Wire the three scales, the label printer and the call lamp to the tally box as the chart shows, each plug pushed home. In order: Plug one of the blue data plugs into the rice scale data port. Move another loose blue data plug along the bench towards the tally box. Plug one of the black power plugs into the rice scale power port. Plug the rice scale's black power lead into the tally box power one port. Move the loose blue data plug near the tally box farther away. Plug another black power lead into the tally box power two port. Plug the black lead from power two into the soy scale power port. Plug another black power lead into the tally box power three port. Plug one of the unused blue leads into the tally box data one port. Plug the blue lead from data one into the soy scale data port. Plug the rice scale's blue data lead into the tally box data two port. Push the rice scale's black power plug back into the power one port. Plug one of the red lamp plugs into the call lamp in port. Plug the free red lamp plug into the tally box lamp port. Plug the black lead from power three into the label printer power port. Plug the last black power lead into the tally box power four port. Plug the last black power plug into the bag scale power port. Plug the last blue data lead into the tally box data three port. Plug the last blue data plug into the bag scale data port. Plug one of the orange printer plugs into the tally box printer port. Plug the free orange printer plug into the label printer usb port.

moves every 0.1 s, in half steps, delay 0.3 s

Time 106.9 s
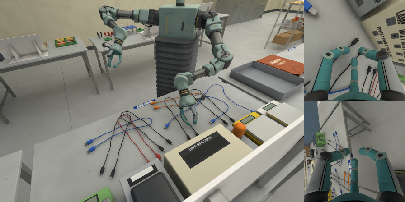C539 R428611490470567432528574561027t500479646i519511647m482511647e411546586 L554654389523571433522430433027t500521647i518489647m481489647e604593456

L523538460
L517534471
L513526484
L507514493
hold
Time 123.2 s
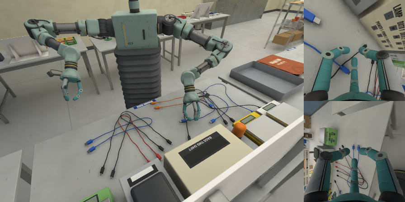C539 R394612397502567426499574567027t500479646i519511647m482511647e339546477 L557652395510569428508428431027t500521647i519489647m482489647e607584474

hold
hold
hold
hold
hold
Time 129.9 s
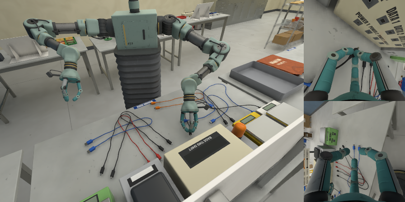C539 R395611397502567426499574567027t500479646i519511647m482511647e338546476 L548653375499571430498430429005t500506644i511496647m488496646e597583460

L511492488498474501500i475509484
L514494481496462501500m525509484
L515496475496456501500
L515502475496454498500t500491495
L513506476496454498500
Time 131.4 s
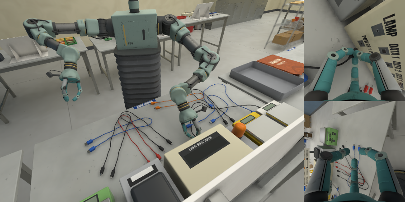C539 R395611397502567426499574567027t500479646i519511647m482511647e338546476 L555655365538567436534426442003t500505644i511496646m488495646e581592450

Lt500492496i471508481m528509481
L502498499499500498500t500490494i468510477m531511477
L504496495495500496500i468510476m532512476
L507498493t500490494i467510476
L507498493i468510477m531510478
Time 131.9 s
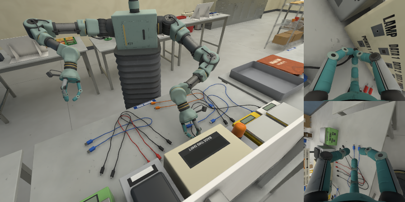C539 R395611397502567426499574567027t500479646i519511647m482511647e338546476 L555655365538567436534426442003t500504644i511496646m488495646e581593449

L508498490
L508496490
L508496490t500491495i468509477
L507496493
L507496493
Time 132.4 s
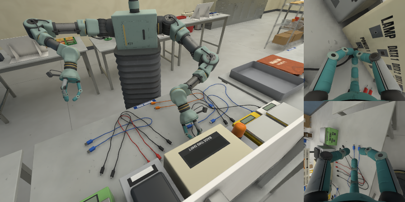C539 R395611397502567426499574567027t500479646i519511647m482511647e338546476 L556655363539565435533424444003t500504644i511496646m489495646e580593449

L509496492t500492495m531510477
L508496490
L508498490e490494490
L506498488t500493496e490492490
L508498487i467509477
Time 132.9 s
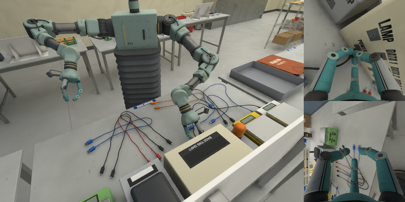C539 R395611397502567426498574567027t500479646i519511647m482511647e338546476 L557654361539565435533424444003t500504644i511496646m489495646e580592448

L510498486m532510477
L511498485t500494497
L512498482
L512498482i467509476
L510498483t500495497
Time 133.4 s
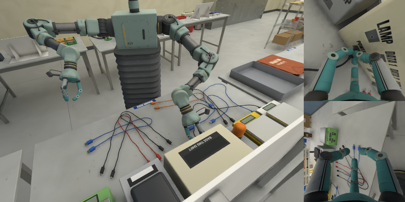C539 R395611397502567426499574567027t500479646i519511647m482511647e338546476 L557654360539566435533425443002t500503643i511495646m489495646e579591447

hold
L508498490t500487491i472516479m527515480
L505496497
L503496501
L502498503i471515479
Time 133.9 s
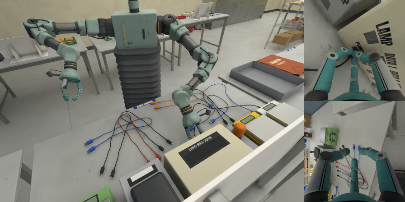C539 R394611398502567426499574567027t500479646i519511647m482511647e338546476 L558655359539566436533425443002t500502643i511494646m489493646e578591447

Li471514479
L502498503
hold
hold
L501496502t500489493i475512483m524512484
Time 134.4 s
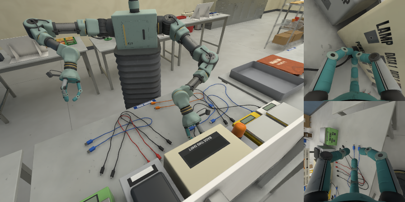C539 R395612397502567426499574567027t500479646i519511647m482511647e338546476 L558655359539565435533424444002t500502642i512495646m489495646e579591447

L501496504t500495497i489505494m511505494
L497496507t500501500i501500500m499500500
L495494511
L493484522t500502500i501499500m499499500
L489474534503500501500t500503500i501498499m499499499
L488462552511500505500t500509501i504496499m495496499
L491456567520500511500t500514503i506495500m493495500
L500454580529500517500t500513503i505496501m495496501
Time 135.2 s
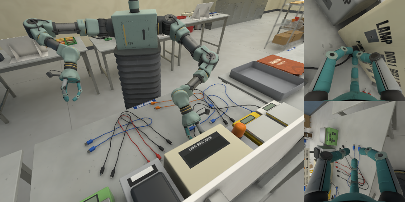C539 R395611397502567426498574567027t500479646i519511647m482511647e338546476 L557654360539565435533424444006t500503643i514495647m487494646e580591448

L512458591534500521500t500510503
L527468598538500523500t500505501
L535478600539500524500t500503501i500499500
L539488602540500523500
L536498601540500523500
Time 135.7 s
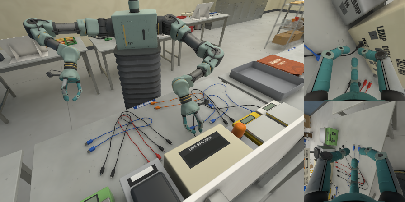C539 R395611397502567426499574567027t500479646i519511647m482511647e338546476 L556647373534575444538434435025t500519646i519490647m481489646e588586452

L531510590536500521500
L525522575532500519500
L518530554526500516500
L512530535521500512500
L506520520
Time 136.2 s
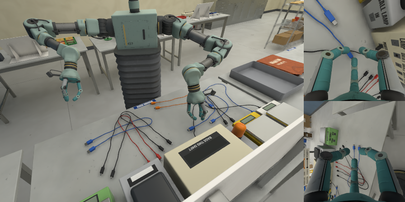C539 R395611397502567426498574567027t500479646i519511647m482511647e338546476 L562645393521592466546460421028t500522647i519489647m481489647e600578462

L502510511
hold
hold
hold
hold
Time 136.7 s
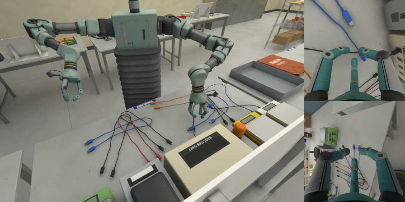C539 R395611397502567426498574567027t500479646i519511647m482511647e338546476 L565651400514597478549474417028t500522647i519489647m481489647e602578465

L511514498500498500500
L519530492500496500500
L523552491500494500500
L520562494
L513560498498496501500
L507550500498496501500
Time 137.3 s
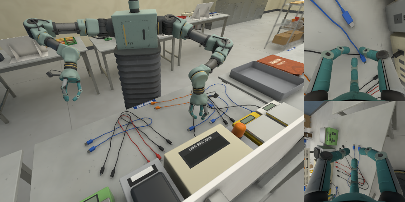C539 R395611397502567426498574567027t500479646i519511647m482511647e338546476 L566654400514597479550475417028t500522647i519489647m481489647e602579465

L504530502
hold
hold
Lt500495500i496501501m504501501
hold
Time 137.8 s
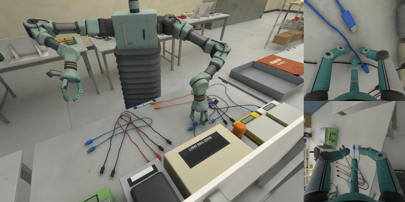C539 R395611397502567426498574567027t500479646i519511647m482511647e338546476 L568663399514597479552474419027t500522647i519490646m482490646e601584466

Lt500494500m504501501
Lt500494500i496501501m504501501
Lt500495500i496501501m504501501
Lt500495500i496501501m504501501
Lt500494499i496501500m504502500
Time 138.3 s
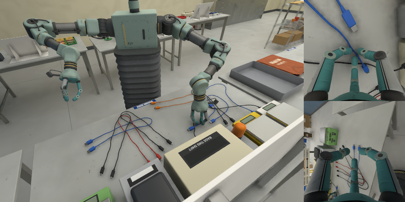C539 R395611397502567426499574567027t500479646i519511647m482511647e338546476 L568663399514597478552474419016t500516647i515493646m486493646e601585466

Lt500495500i495501500m504502500
Lt500495500i496501500m504501500
Lt500495500i496501501m504501501
L496500505t500493499i496501500m504501500
L486492507t500492499i495502500m505502500
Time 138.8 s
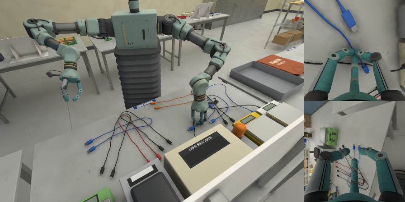C539 R395611397502567426498574567027t500479646i519511647m482511647e338546476 L568664399514597478552474419003t500509647i509496646m491496646e601585466

L468484510i494502499m506502499
L449472514t500497498i494503499m506503499
L436466513500496500500t500495498i496502498m504503498
L429468513500486500500t500488494i488507492m512508492
L429476513500474500500t500480489i480511485m520512485e464492452
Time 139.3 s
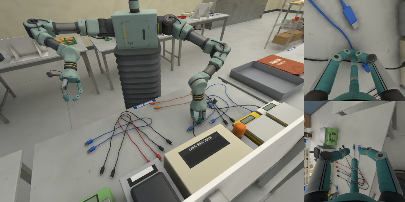C539 R395611397502567426498574567027t500479646i519511647m482511647e338546476 L566663399514597479552475419000t500505649i506496648m494496648e600585465

L430482512500464500500t500477486i475515481m525515481e456496447
L434486509500458500500t500499498i497502498m502502498
L435492511500454500500
L436494513500452500500
L437498514502452499500t500491495i488507493m512508493
